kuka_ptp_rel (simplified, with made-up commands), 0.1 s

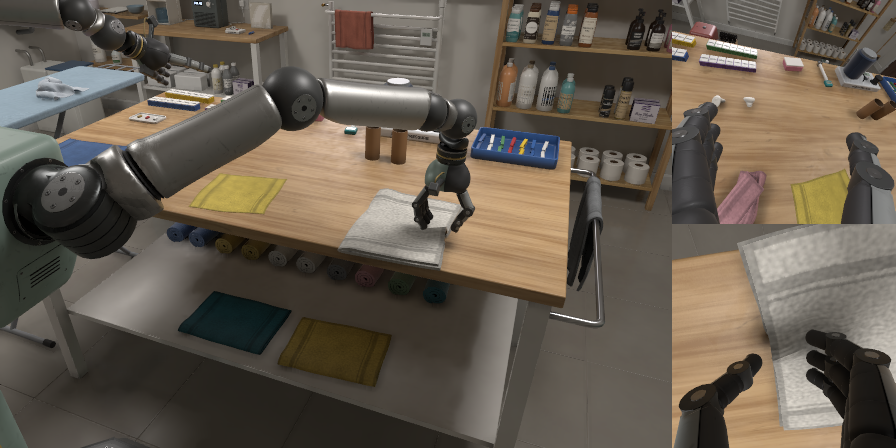R joints -58 144 -17 45 -3 71 52, 592 -662 888, 0 4 -100, 6 100 4, 45, tips 0 -32 145, 23 30 147, 0 31 147, -23 31 147. L joints 138 24 -125 96 -42 -8 -105, 738 74 1110, 81 -20 -55, -10 -97 20, 126, tips 0 76 145, 23 -74 147, 0 -74 147, -23 -74 147. Torso joints 582. Camera -398 -818 1466, 80 32 -51, 37 -93 -1

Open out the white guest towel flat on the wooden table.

R: PTP_REL {A1 -0.44, A2 -0.20, A3 0.24, A4 -0.09, A5 0.34, A6 -0.25, A7 -0.35}
R: GRIP(45.9)
